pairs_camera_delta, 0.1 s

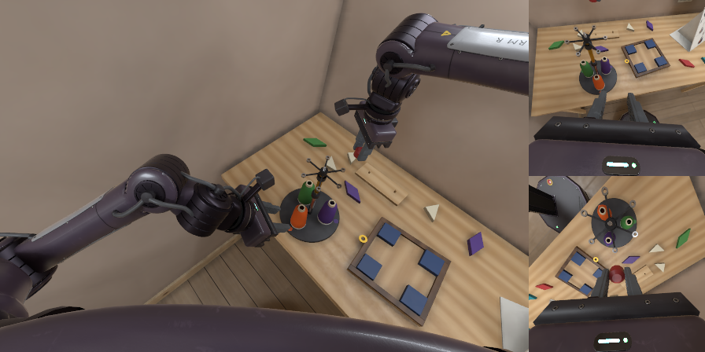R 250 -64 639, 0 57 82, -9 -82 57, 27. L 32 94 541, 60 21 77, 40 75 -52, 37. Base. Camera 831, 0 -57 -82

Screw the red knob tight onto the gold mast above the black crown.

R: position x=+0 y=+0 z=+0 rotation rx=+0.1 ry=-0.1 rz=+0.0 grip=-27 | L: position x=+0 y=+0 z=+0 rotation rx=+0.0 ry=-0.1 rz=+0.1 | base forward=-36 left=+20 turn_left=+0.1
